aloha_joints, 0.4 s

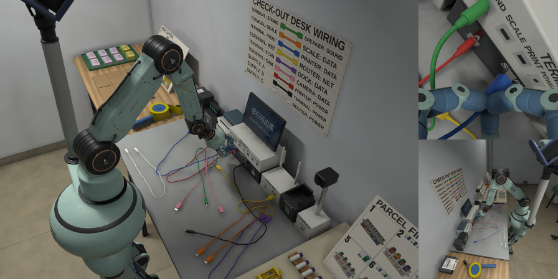R joints -11 38 124 21 -24 55, 539 70 99, 61 -2 -79, 30 -92 26, 1, tips 0 -9 133, 6 3 130, -7 6 133. Torso joints 322. Base. Camera -78 -919 1112, 36 68 -63, 88 -47 0
[-0.189, 0.662, 2.165, 0.370, -0.418, 0.963, 0.01, 0.000, -0.009, 0.133, 0.006, 0.003, 0.130, -0.007, 0.006, 0.133, 0.322, 0.000, 0.000, 0.000]

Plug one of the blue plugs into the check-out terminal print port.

[-0.189, 0.670, 2.131, 0.407, -0.395, 0.932, 0.00, 0.000, -0.003, 0.129, 0.003, 0.001, 0.128, 0.000, 0.000, 0.127, 0.322, 0.000, 0.000, 0.000]
